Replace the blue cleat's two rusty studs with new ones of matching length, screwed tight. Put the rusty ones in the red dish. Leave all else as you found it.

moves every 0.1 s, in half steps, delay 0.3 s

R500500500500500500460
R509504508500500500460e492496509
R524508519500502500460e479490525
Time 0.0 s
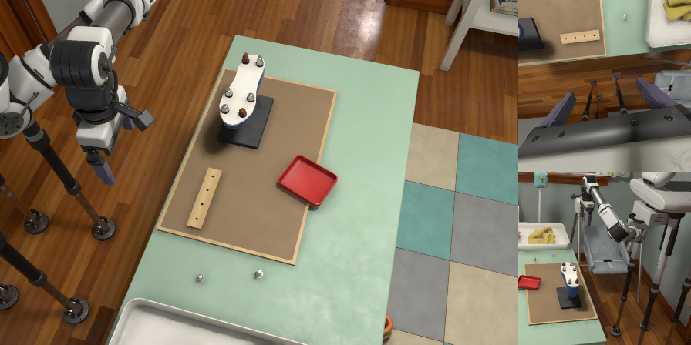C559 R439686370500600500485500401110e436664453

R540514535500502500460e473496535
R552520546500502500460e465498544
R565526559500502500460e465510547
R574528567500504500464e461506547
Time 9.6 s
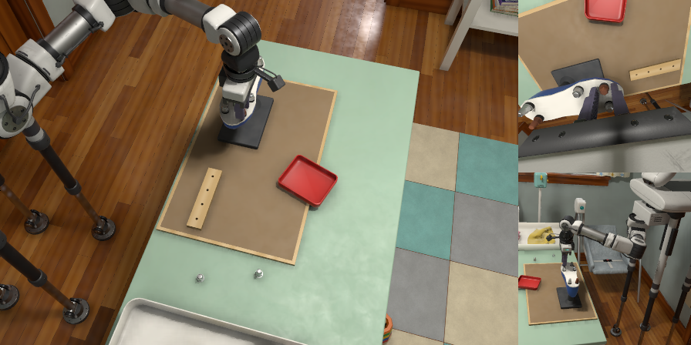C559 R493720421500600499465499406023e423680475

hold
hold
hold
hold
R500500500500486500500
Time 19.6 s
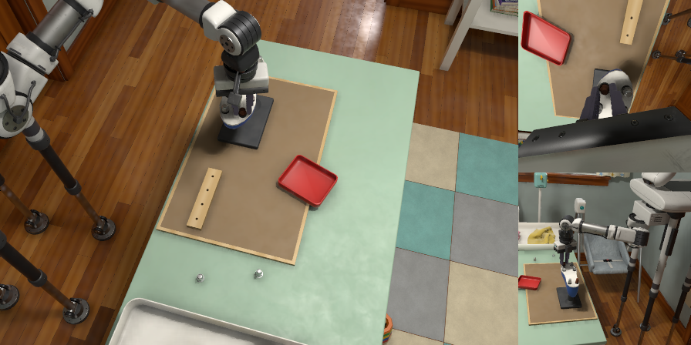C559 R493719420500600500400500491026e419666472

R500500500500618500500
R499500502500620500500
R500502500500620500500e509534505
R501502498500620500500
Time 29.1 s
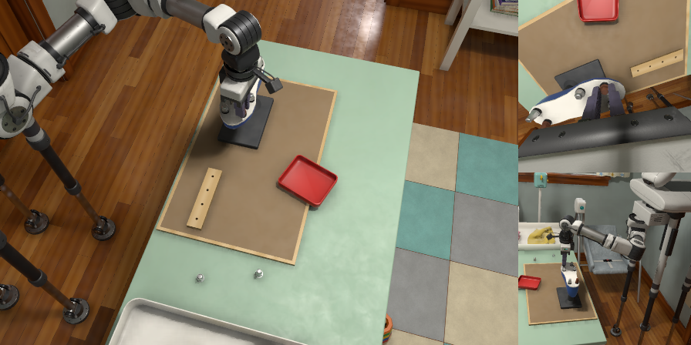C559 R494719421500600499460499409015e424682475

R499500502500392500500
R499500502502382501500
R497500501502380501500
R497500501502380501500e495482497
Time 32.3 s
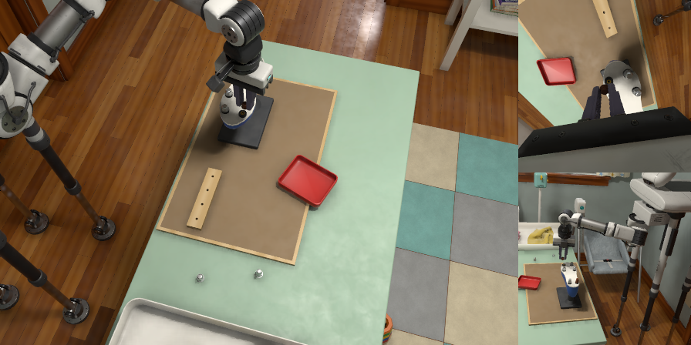C559 R496711418500600500410500544015e421665470

R573582447500488500500
R572584449501488498500
R572586449501488498500
R569584450499488497500
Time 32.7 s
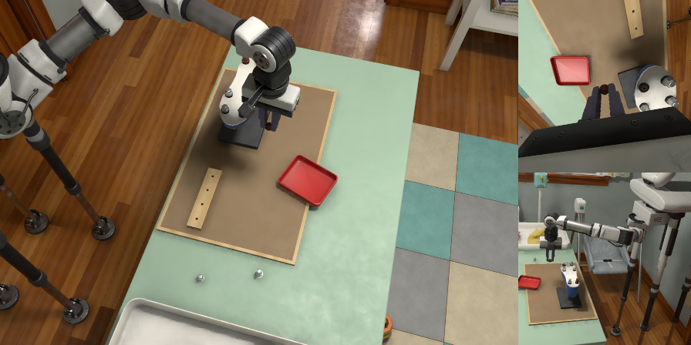C559 R510720408499600500407499536015e434668459

R566580451499488497500
R554572460499490497500
R542562469501494498500
R525550482501496498500
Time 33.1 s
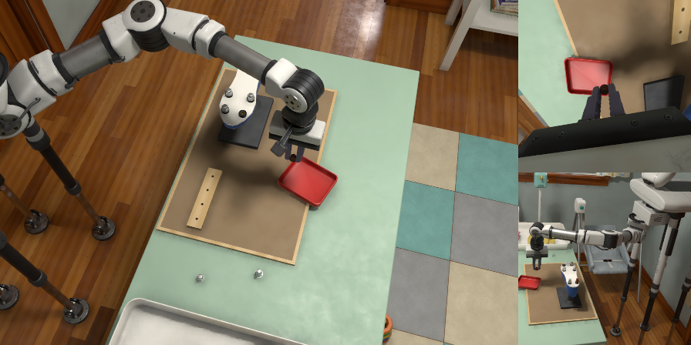C559 R524737398499600500404499529015e446678446

R512536491
R503520499
hold
hold
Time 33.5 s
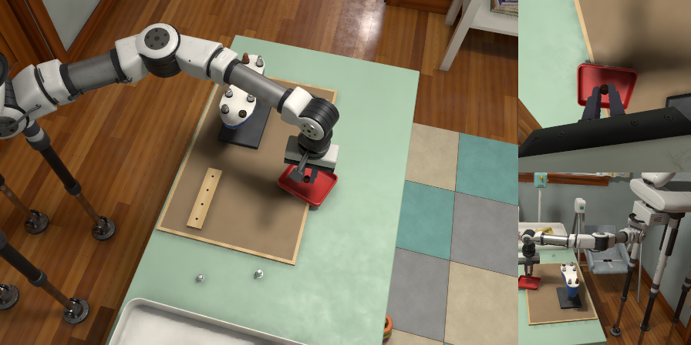C559 R531748392499600500403499524015e452686435

hold
R500512500
R500524500
R500530500
R500526500
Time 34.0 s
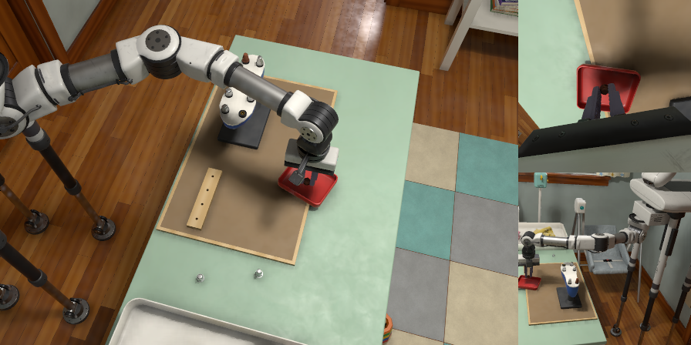C559 R531750392500600500403500524015e452687435

R500520500
R500514500500500500514
R500506500500500500509
hold
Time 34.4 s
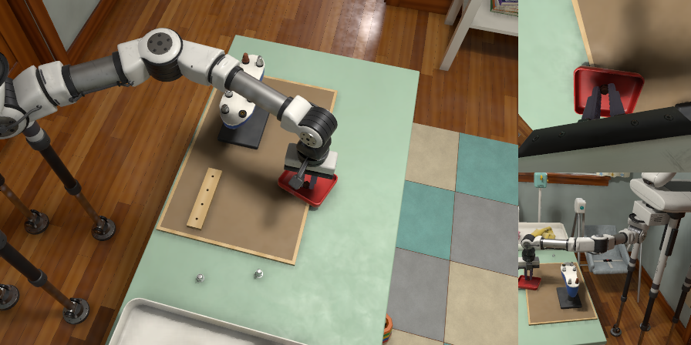C559 R531755392500600500403500524015e452690435

hold
hold
hold
hold
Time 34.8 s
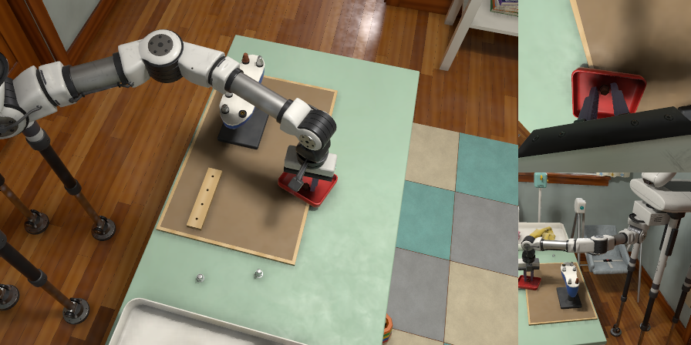C559 R531757392500600500403500524025e452691435

hold
R497482498
R490466494
R472460477500504500500
R451468457500508500500e491480520
R431480439500512500500
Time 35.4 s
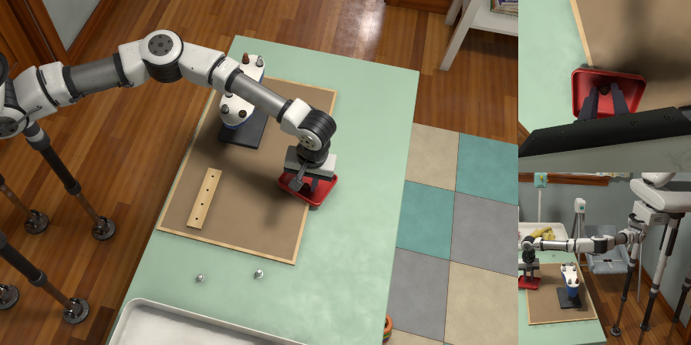C559 R531756392499600500403499524024e452690435

R420492430499516502500
R413498423499520502500
R412500421499520502500
R412500421500520500500
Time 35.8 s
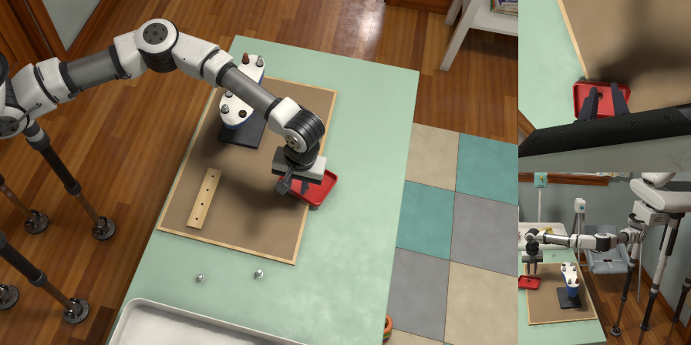C559 R522749384500600500404500529024e450686439

R415500420500520500500
R417500421499520502500
R418502422499520502500
R416502423499520502500
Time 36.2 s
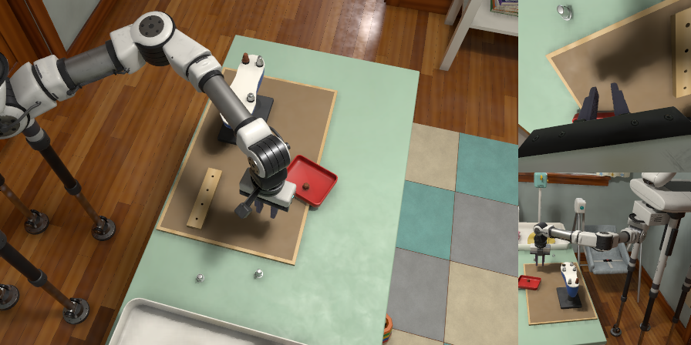C559 R505749369500600500409500541024e449683440

R416504423500520500500
R419504425500520500500
R427506431500518500500
R440510444499514502500e511510465
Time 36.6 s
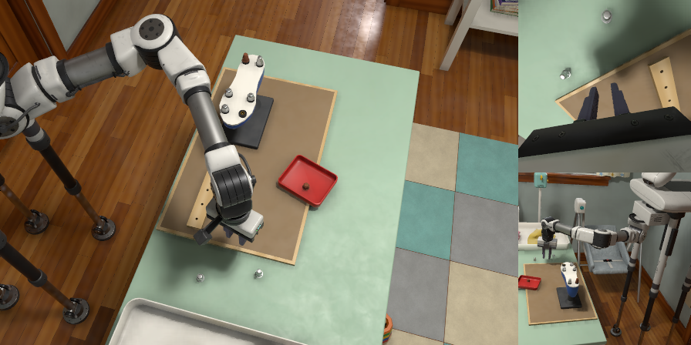C559 R488749353500600500416500554024e451681435

R454516457499510502500e510516471
R471520474
R485520489
R497512498
